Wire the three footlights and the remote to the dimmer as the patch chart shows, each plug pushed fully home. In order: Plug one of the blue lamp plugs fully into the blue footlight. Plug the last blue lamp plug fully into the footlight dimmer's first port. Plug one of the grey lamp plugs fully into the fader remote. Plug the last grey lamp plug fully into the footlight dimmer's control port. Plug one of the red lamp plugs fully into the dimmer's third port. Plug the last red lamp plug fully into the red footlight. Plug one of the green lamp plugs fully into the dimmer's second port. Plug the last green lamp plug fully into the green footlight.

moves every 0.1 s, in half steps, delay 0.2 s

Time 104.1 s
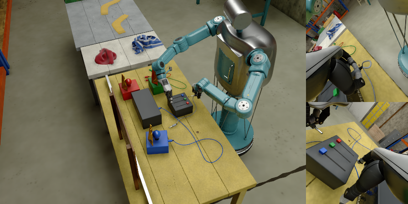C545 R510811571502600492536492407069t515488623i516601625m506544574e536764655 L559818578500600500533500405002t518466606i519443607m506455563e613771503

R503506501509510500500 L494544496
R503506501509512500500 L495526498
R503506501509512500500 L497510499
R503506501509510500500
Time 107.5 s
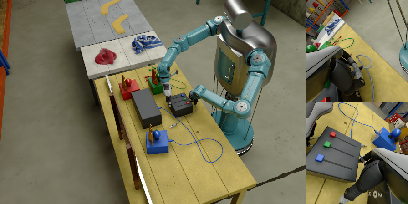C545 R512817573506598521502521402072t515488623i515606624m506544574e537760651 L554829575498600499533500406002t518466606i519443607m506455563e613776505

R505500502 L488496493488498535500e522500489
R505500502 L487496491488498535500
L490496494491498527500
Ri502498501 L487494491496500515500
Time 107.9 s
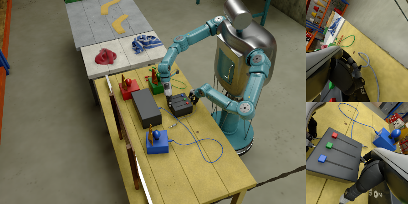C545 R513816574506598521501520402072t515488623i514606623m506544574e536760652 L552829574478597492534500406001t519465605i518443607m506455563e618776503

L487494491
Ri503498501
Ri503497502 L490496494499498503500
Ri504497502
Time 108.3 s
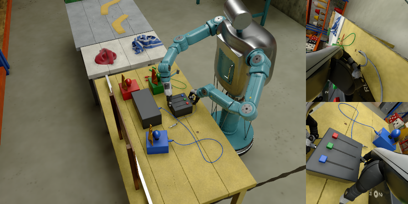C545 R513816574506598520501520402072t515488623i514607623m506544574e536760652 L550828574464593488534501406001t519465605i518443608m506455563e620777503

Lt501484493i504517489
R499504498i504496502 L496496495t500492497i502509495
R491508495502500499500i504496502 L504496500t500500499i500501500
R488510495 L514498502t500501500i500499500
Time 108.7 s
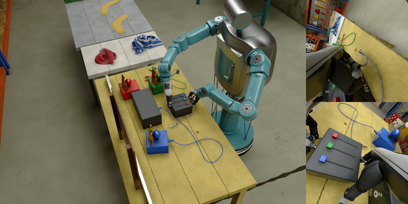C545 R513816574506598520501520402072t515488623i514607623m506544574e536760652 L550828574464592488534501406001t519465605i518443608m506455563e620777503

R495512498 L521502506500498500500t500502500i499499500
R500508500i499501500 L521502506t501503501i500499499
Ri498502499 Lt500503500i500499499
Ri498503499 Li500497499
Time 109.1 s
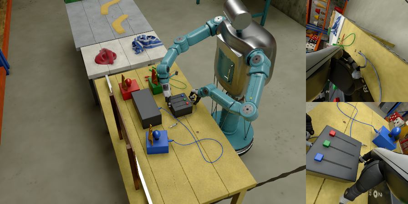C545 R511818573507598521501521402070t515488623i518603625m506544574e537760650 L552828574463592487535501406003t518466605i518440609m506455563e622778502

Ri498503499
Li500497500m500501503
L501500502t499496501i500505500m500501512
R500500500 L503500505i500505500m500501511
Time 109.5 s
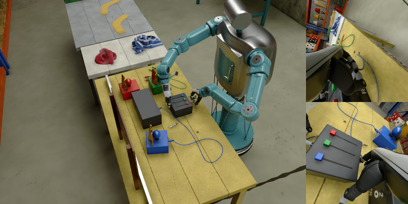C545 R512819573507598521501521402071t515488623i516605624m506544574e537761650 L553828574463592487535501406007t519469605i518438608m506455563e623778502

R500500500500502500500 Lt499496501
L502500504t500497500i501505500
R503500501 L498500501i501505500
R508500503 L495500498t500498500i501505500
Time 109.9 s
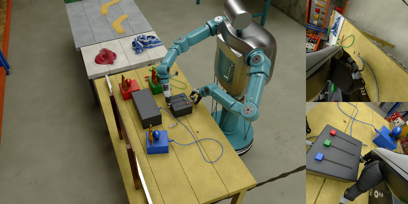C545 R512819573507598521500521402071t515488623i515605624m506544574e537761650 L554828575463592487535501406001t518466606i518442608m506457574e623778502

R512500505 L491500495t500498500i500500499
R513500505 L488500495t500499499i500503498
R515500504i502500500 L486498494t500493496i501508496m500500498
R516500506500498500500i504499501 L484498490t501489493i502513493m500500497
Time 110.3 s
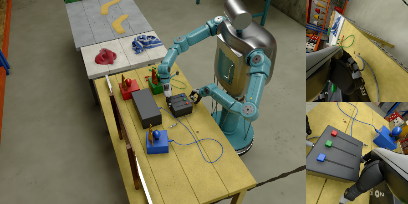C545 R513818574506598521499521402072t515488623i514606623m506544574e536761651 L553828575464592487535501406000t518464607i519445608m506457574e622778503

R518500505i505498502 L482496486t501487492i503514492m500500497
R521500503i506496502 L482496486t501487493m500500497
R523502502i507495503 L480494487m500500497
R525502501i508493504 L480492487m500500497
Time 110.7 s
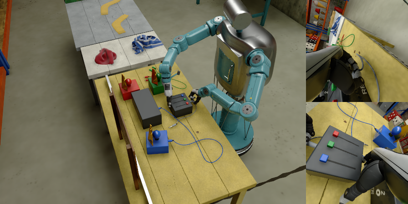C545 R514818575506598521497521402073t515488623i510609622m506544574e536761654 L552829574464592487535501406000t518463605i520447607m506457571e622778503

R525502501i509492504 L480492487m500500497
R529502504i510489506 L477492485m500500497
R530502503i511488506 L476492483
Ri512486507 Lm500500497
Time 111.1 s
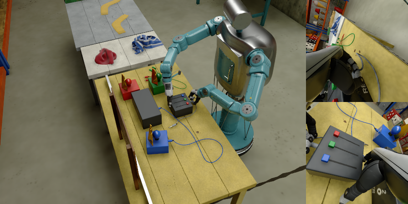C545 R515818575506598521495521402075t515488623i510612620m506544574e535762656 L551829574465593488535501406000t518463605i519448607m507457568e621778502

Ri512484507
Ri513483507
Ri514482507 Lm500499498
R524504499i514482507 L480492485
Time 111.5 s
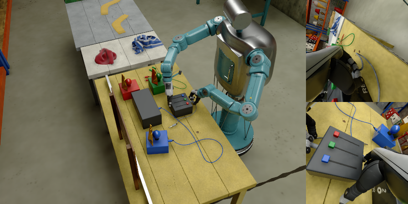C545 R515818575507598520493521402075t515488623i510611620m506544574e535762656 L551829574465593488534501406000t518463605i519448606m507456565e621778502

R516504497i515482507 L483492488497500504500
R508504494499488498500i515482507 L489492492
R504504494i515483506 L493494495499500503500
R499504494 L499494498
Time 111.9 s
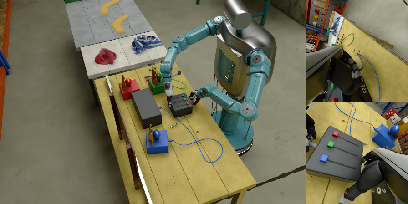C545 R514818575507598520494521402072t515488623i513606623m506544574e535762656 L551829573464592487534500406000t518463605i519448606m507455563e622777502

R496502495502492499500 L503494501501502502500
R496502495i507494502 L503496501500502500500
R499502498i504498501 L501496502
Ri502501500 Lt501489495i502511494m500499500
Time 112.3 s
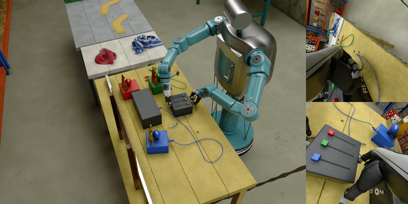C545 R512818573507598520495521402066t515488623i524595627m506544574e536761652 L552829573463592488532501405000t518463605i519448607m507455563e622777502

Ri500504499 Lt501489494
Ri499506499 Lt501488494
Ri498507498 Lt501490495i502509494m500500501
Ri497507498 L498500501t500497499i500501497m500501505
